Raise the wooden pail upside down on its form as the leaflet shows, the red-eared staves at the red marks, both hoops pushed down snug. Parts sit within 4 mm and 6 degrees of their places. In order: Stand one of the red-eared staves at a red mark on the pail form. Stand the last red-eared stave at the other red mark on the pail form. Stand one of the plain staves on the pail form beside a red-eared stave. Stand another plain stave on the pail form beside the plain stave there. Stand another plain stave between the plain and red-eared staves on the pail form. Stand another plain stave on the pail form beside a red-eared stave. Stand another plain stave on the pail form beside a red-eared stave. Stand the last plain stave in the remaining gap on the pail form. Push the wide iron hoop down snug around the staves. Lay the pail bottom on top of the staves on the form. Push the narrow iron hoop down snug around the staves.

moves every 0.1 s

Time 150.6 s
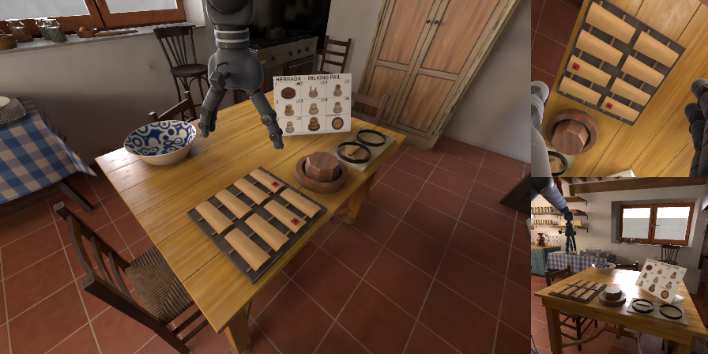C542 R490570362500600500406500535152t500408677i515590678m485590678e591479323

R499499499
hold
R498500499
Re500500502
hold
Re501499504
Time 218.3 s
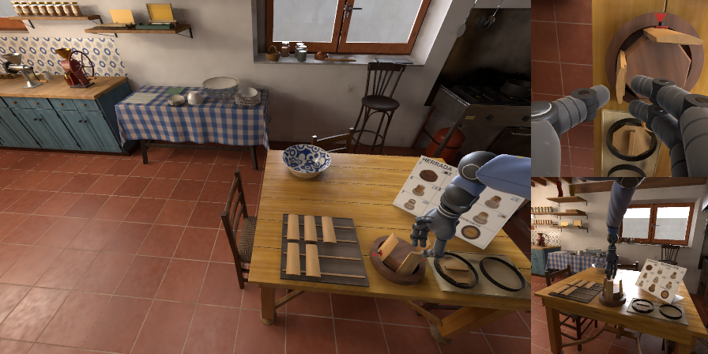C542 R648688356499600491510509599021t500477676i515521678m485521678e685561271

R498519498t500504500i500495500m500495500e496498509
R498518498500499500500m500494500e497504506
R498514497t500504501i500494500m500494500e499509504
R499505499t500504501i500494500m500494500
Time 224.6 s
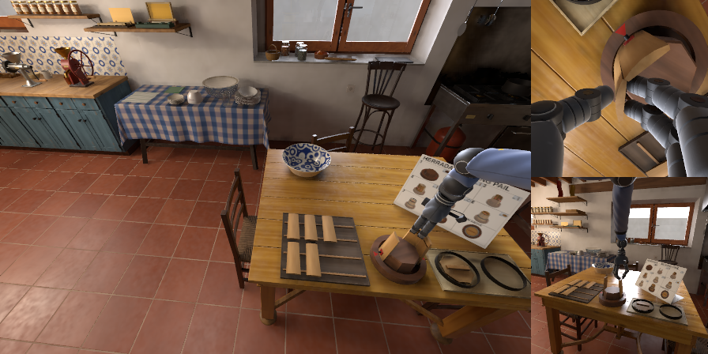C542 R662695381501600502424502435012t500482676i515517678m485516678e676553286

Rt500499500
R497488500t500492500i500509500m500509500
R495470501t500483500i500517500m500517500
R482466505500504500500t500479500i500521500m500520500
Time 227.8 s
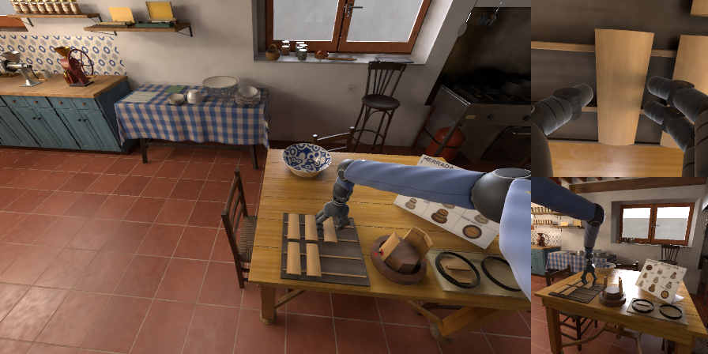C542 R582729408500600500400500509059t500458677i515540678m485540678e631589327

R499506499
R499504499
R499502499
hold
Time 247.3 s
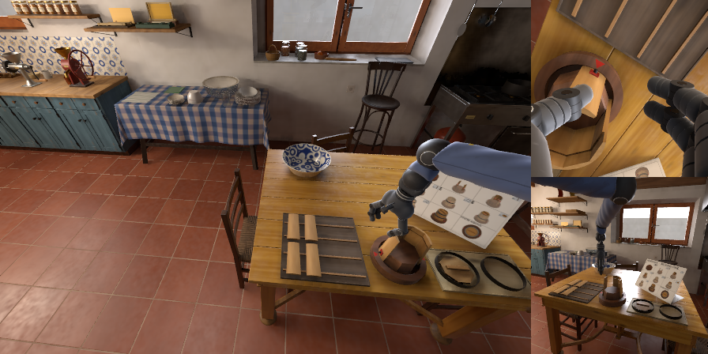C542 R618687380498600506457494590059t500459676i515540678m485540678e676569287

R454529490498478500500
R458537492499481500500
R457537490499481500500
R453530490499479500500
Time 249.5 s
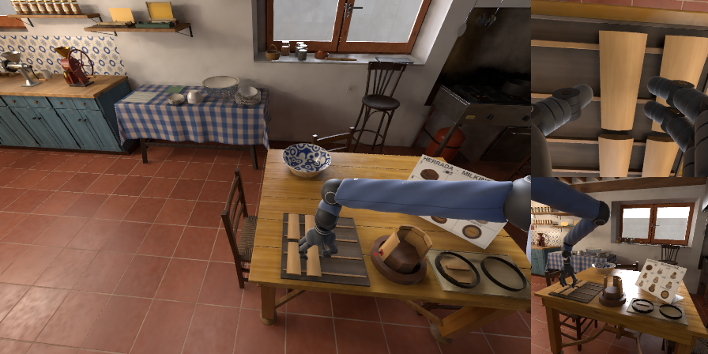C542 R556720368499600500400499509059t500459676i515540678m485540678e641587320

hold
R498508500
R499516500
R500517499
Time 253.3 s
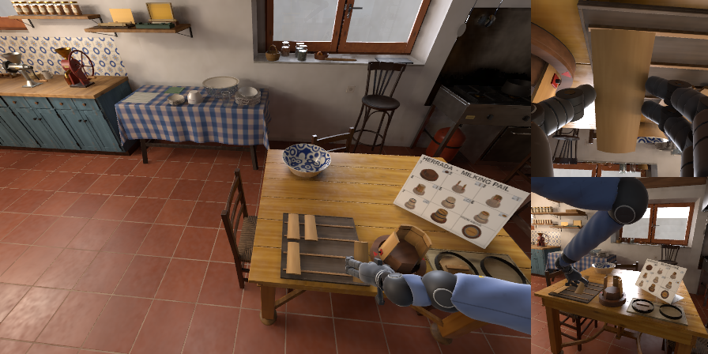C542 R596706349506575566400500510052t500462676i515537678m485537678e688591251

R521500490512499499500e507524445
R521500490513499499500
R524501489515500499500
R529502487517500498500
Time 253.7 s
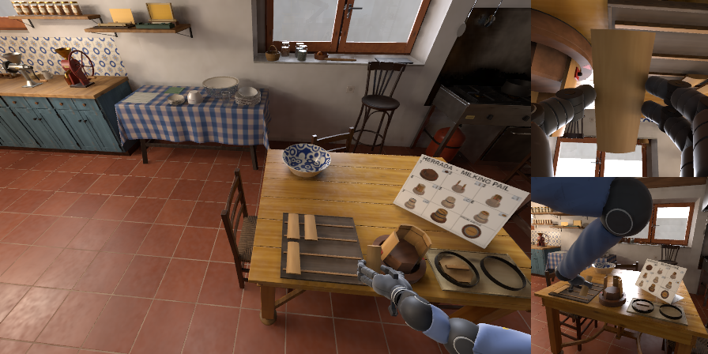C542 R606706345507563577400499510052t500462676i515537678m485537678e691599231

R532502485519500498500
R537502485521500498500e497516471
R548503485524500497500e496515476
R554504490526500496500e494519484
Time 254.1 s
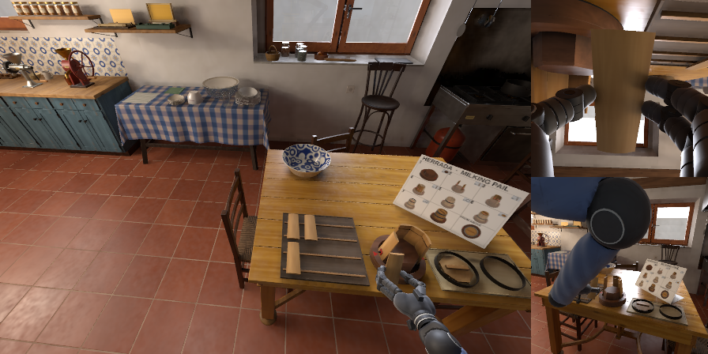C542 R624707340508538592400499509052t500462676i515537678m485537678e690605218

R555506500524500497500e492523495
R547507513519501497500e490525507
R533507524513501498500e490523516
R518507527508500499500e491518519
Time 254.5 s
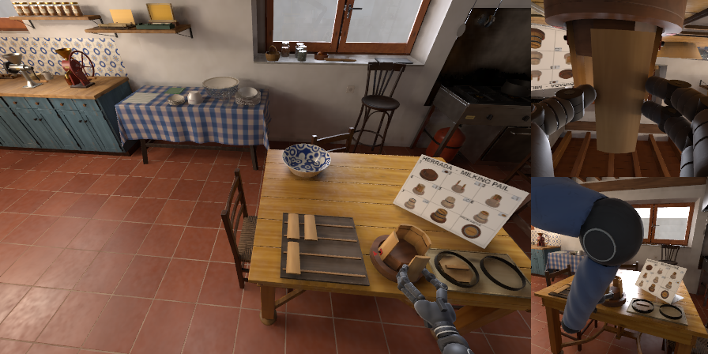C542 R644709345509511599400499509052t500462676i515537678m485537678e687613220

R507505524
R501501517501501499500
hold
R499499500
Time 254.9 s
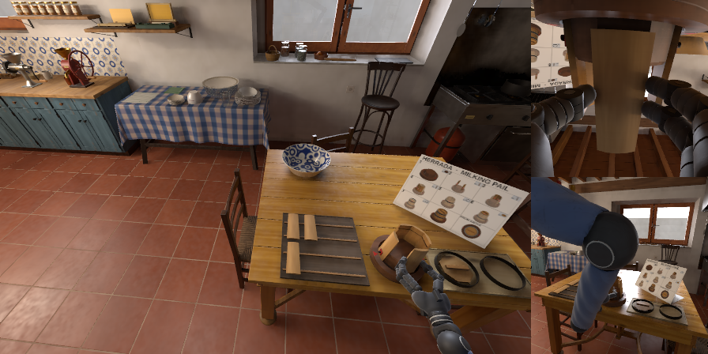C542 R647711352509508599400499509052t500462676i515537678m485537678e685616224

hold
R499499500
hold
hold
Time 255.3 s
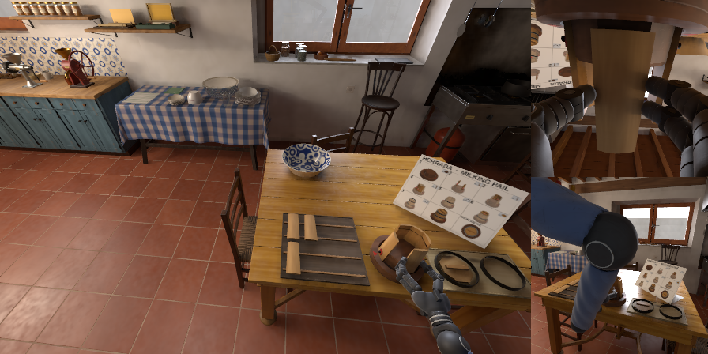C542 R647711352509508599400499509052t500462676i515537678m485537678e685616224

R498500501
R498501501500500501500
R498503501
R498504500
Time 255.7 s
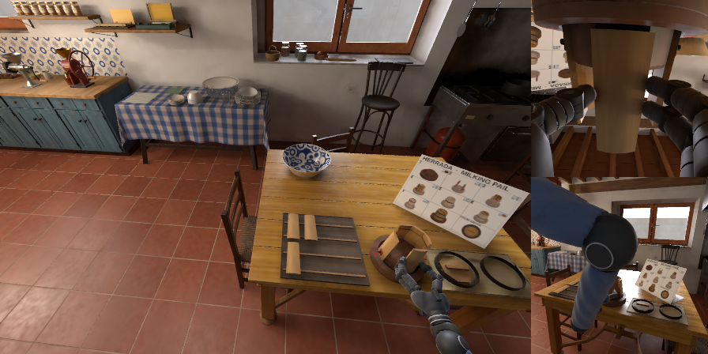C542 R647712353509508599400499509052t500462676i515537678m485537678e684617225

R498504499
R499504499
R499503500
R498502500
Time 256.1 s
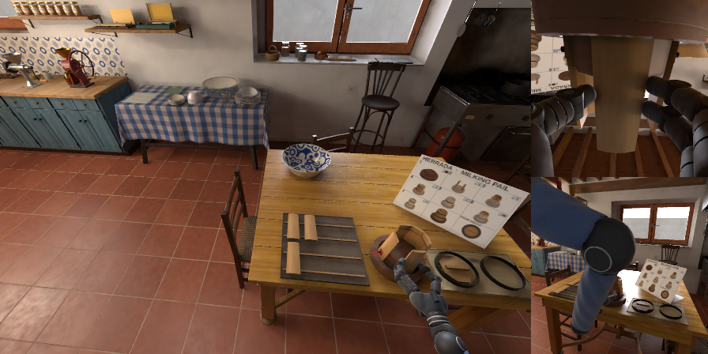C542 R647715353509508599400498509052t500462676i515537678m485537678e684619225

hold
hold
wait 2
Rt500507499i500495499m500495499
Rt500502500i500498500m500498500
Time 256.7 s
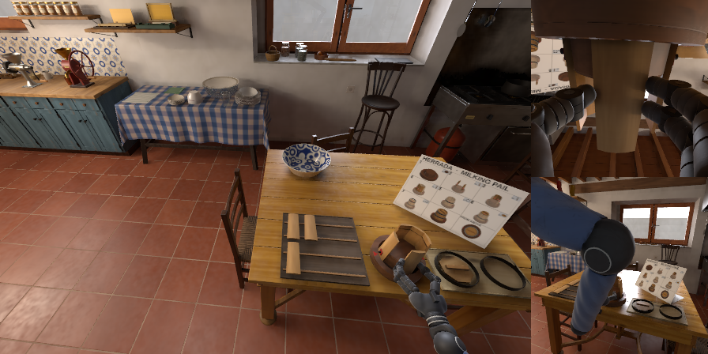C542 R646715353509508599400499509052t500462676i515537678m485537678e683619225

Rt500499500i500501500m500501500
Rt500498500i500502500m500502500
Rt500497500i500503500m500504500
Ri500503500
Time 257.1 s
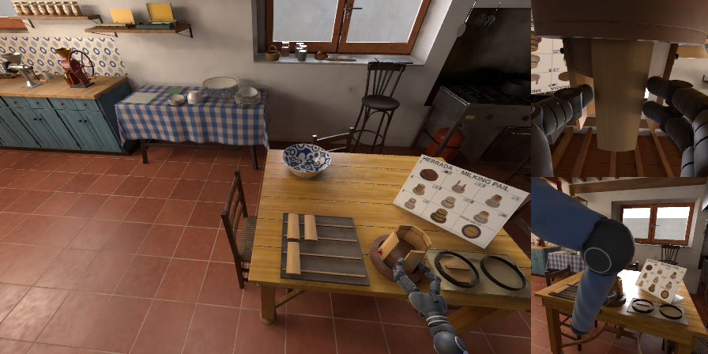C542 R647715353509508599400499509057t500460676i515539678m485539678e683619225

R499499499t500498500
hold
R499497497t500499500
R498492484498498498500
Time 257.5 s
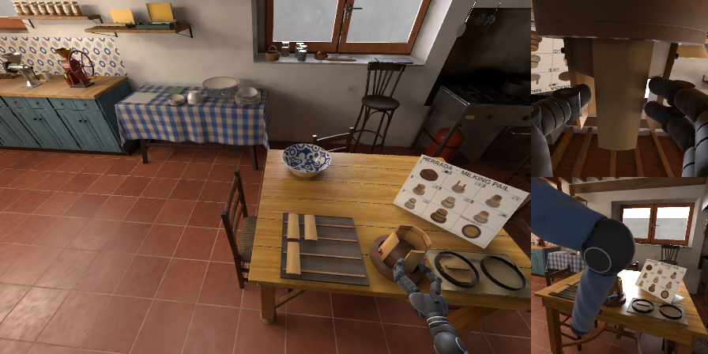C542 R646715351509509599400499509061t500458677i515541678m485541678e683619225

R497485473495495496500
R498476477491491493500
R500470488487487491500t500502500i500498500m500498500e521445458
R501466495486485490500t500510500i500490500m500490500e517445452
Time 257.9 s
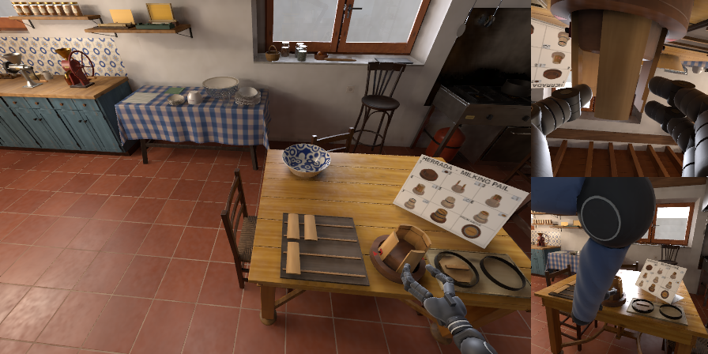C542 R646705344497523597401511494059t500458677i515541678m485540678e691602211

R500466497486485489500t500512500i500488500m500488500e514444457
R500466498485484489500t500512500i500488500m500488500
R500468499485484490500t500512500i500488500m500488500
R500470500484485490500t500502500i500498500m500498500
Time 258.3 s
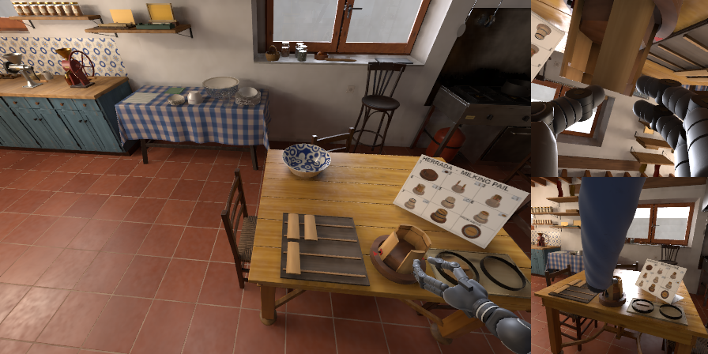C542 R646692343482544588407523470029t500474677i515526678m485525678e695581196

R501474502483484489500t500503500i500497500m500497500
R501480504483483488500t500502500i500498500m500498500
R501487508483483488500t500506499i500495499m500495499
R501493510482483488500t500501500i500499500m500499500
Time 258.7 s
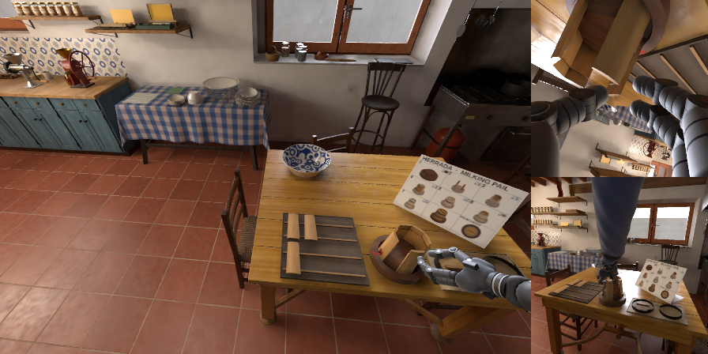C542 R646686345473567569423528443023t500477676i515523678m485523678e696571195

R501496511482484488500t500504499i500496499m500496499
R500497511482484487500t500499500i500501500m500501500e504487548
R500497512482483487500t500503499i500498499m500498499
R499497512482483487500t500505498i500496499m500496499
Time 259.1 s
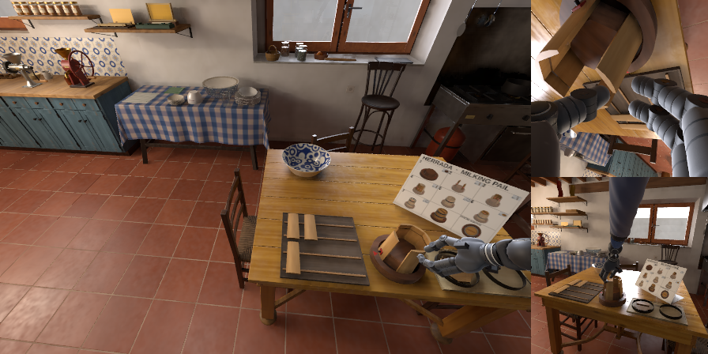C542 R647686349473586543445523419021t500478676i515522677m485522677e697566213

R498497512482484487500t500508498i500494499m500494499
R499498512483484487500i500495499m500495499
R499498512483484487500t500495502i500502501m500503501
R498498512483484486500
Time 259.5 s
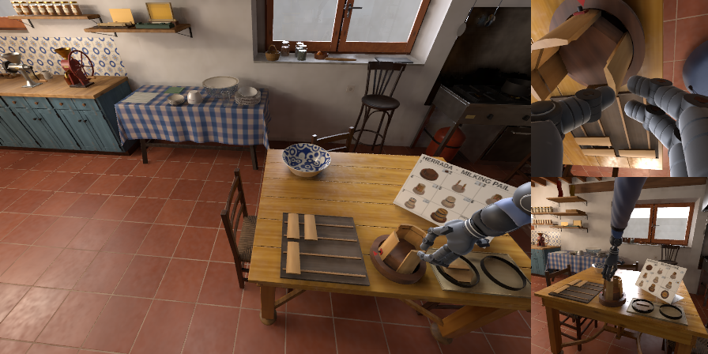C542 R647686353483597515470509405014t500482675i515519677m485519677e694560241

R498498511483485487500
R498499510485487488500
R498498508488489490500
R498498505491492493500
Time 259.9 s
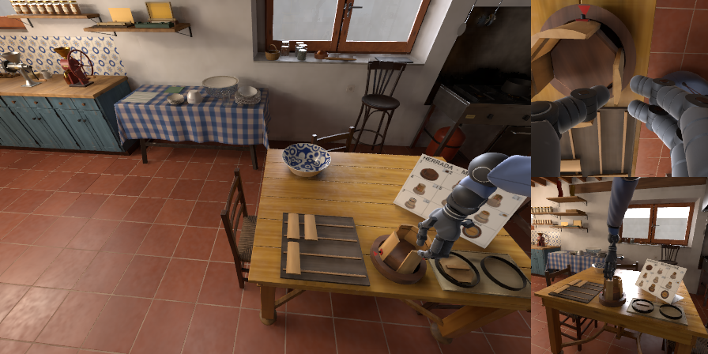C542 R648686356496600494489494401021t500477676i515521678m485521678e686555267

R499498502495496496500
hold
R499498499
hold
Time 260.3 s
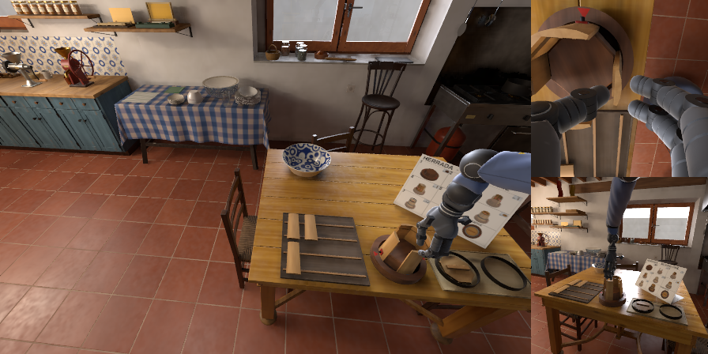C542 R648686356499600491491491401021t500477676i515521678m485521678e684554272

R498501500
R497511500
R497520500t500504500i500496500m500496500e496509508
R498519500500501499500e496510508
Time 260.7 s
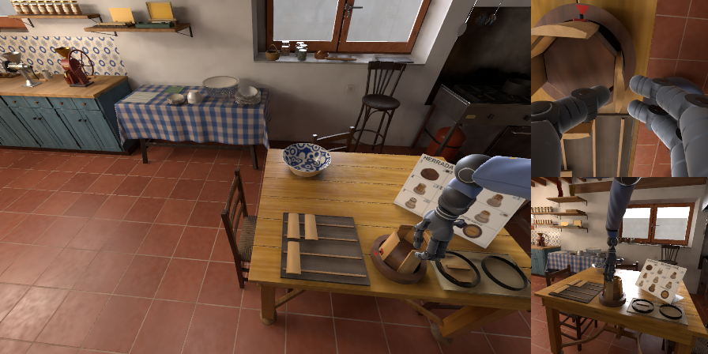C542 R648692356499600491490491401018t500479676i515519678m485520678e683555274

R498513500t500505500i500496500m500496500e498510506
R498506499t500504500i500496500m500496500
Rt500504500i500496500m500496500
Rt500504500i500496500m500496500
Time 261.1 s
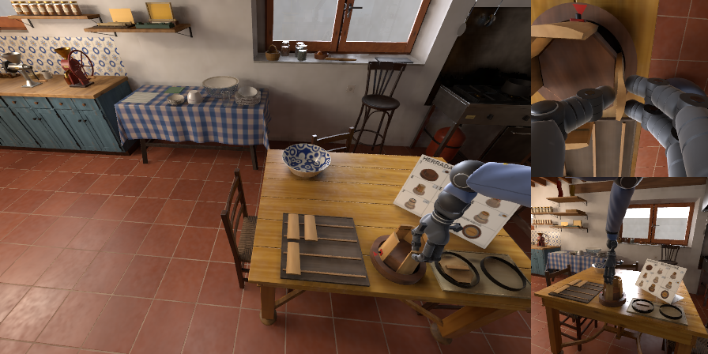C542 R647696356499600491490491401008t500484676i515515678m485515678e682559275

Rt500504500i500495500m500496500
Rt500504500i500501500m500500501
Rt500503499i500497499m500497499
Rt500510495i500491496m500491496
Rt500516492i500485494m500486494
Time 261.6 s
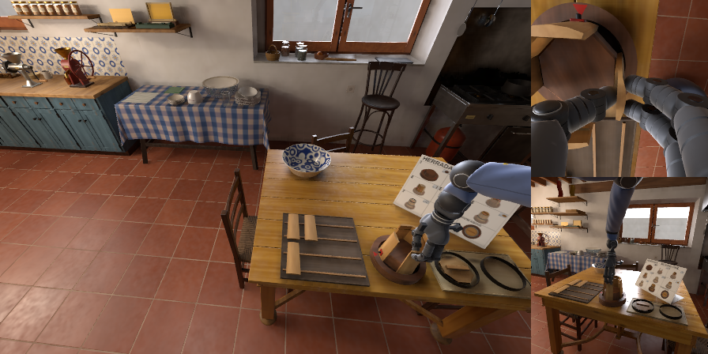C542 R647696356499600491490491401003t500488676i515514678m485514678e682559275

R498496498500501500500t500517491i500485493m500485493
R494485490500505500500i500485494m500485494
R488476483501511500500
R482480483501519500500
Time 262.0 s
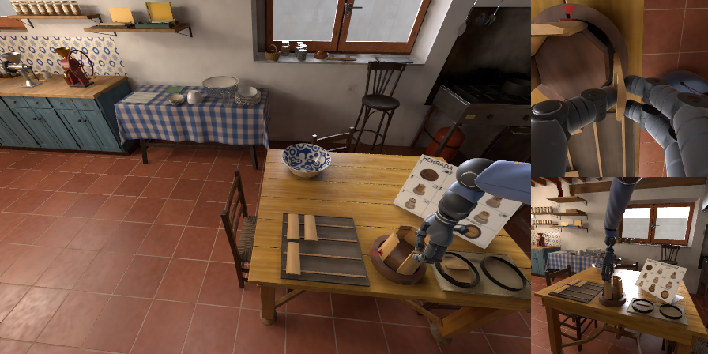C542 R644690351498600492477492403002t500488675i515513678m485513678e685557270

R479489488500524500500
R479496498500525500500
R480498507500525501500
R481499511499526501500e496506511
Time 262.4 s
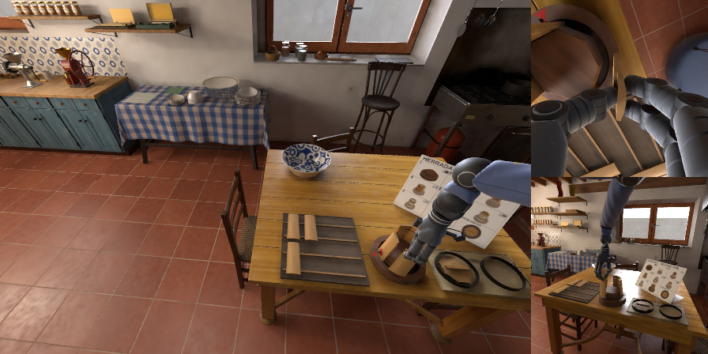C542 R635688352495600494442492419002t500488675i515513678m485513678e685559269

R482499513499526500500e494506513
R483498514500525500500e495508512
R485498514500525500500e495508509
R487497517500525500500e494508511
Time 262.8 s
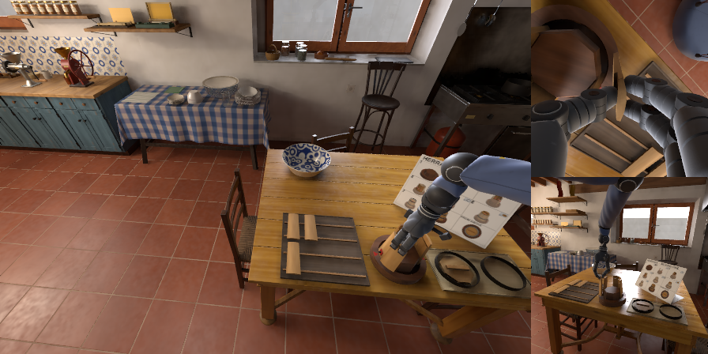C542 R629688359493600495415492448002t500488675i515513678m485513678e683561274

R489498518500525500500e494510511
R491499519501526500500e495508509
R492499520501526500500
R494498520500525500500
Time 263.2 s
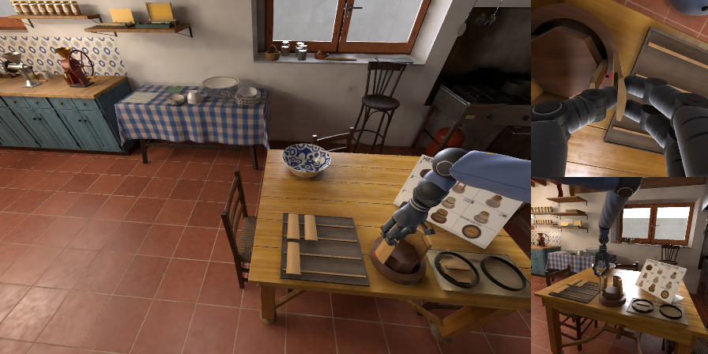C542 R626688368492600499401492485002t500488675i515513678m485513678e680564279

R497498520500525500500
R499498520501525500500
R501498520501525500500
R503498519500526500500
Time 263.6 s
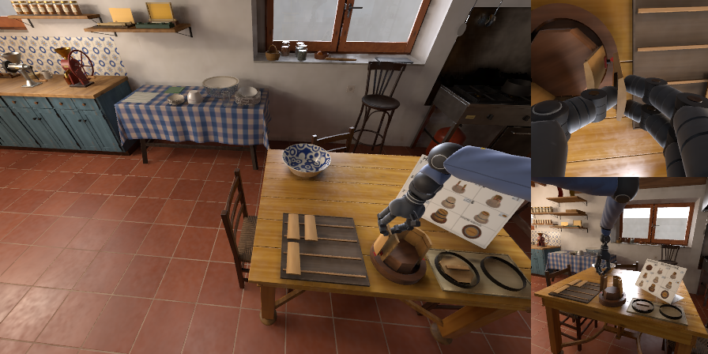C542 R626688377492600502403492524002t500488675i515513678m485513678e678568283

R505498519500526500500e494504510
R507498519500525500500e495504507
R509498517501525500500e496508506
R512500512500524499500
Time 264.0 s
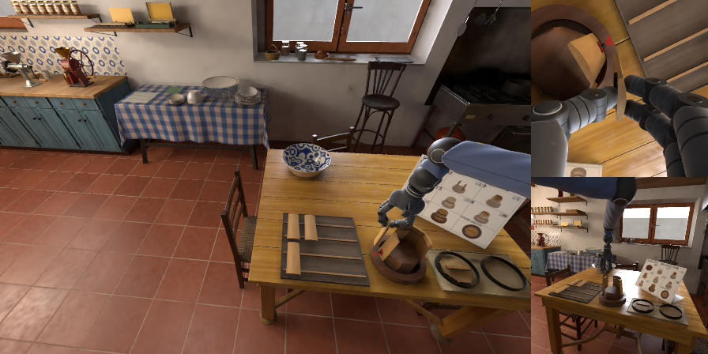C542 R630688385493600504420492560002t500488675i515513678m485513678e676570286

R515502507500522499500
R516504500501517500500
R515504495501511500500
R508502495500506500500
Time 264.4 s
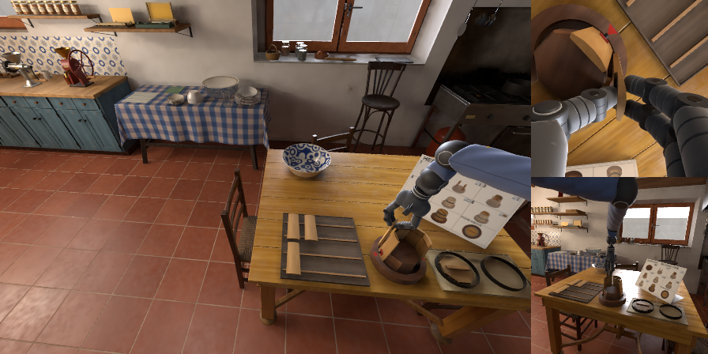C542 R637690386494600506436492576002t500488675i515513678m485513678e677573283

R501499498500502499500
hold
hold
R500499496501501501500
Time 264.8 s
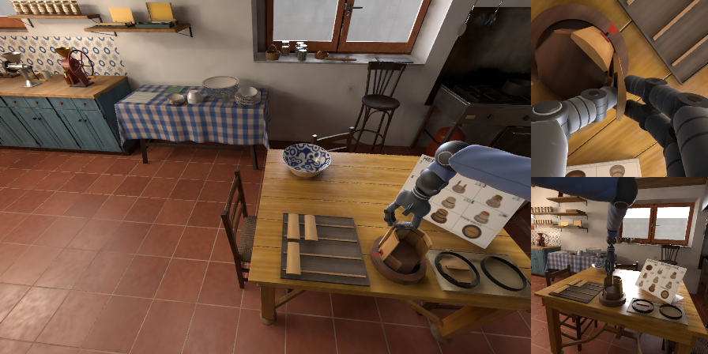C542 R638690386495600506437492577002t500488675i515513678m485513678e677573283

R502500493502502501500
R503501493
R502503496501500500500
R499505498
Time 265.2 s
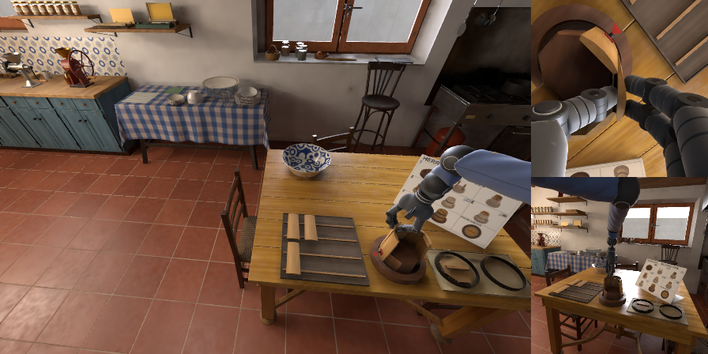C542 R639692384494599508438490578002t500488675i515513678m485513678e679574280

R499506499t500515493i500485494m500485493
R499505499
R499504499
R499502498
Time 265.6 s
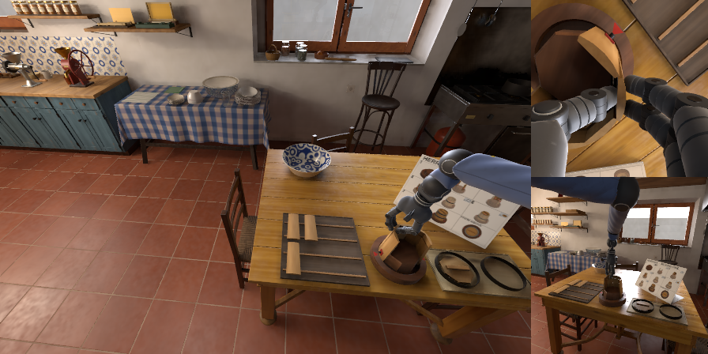C542 R639695383494599508438490578002t500488675i515513678m485513677e679576279

R499501498501500501500
hold
hold
R499498500
hold
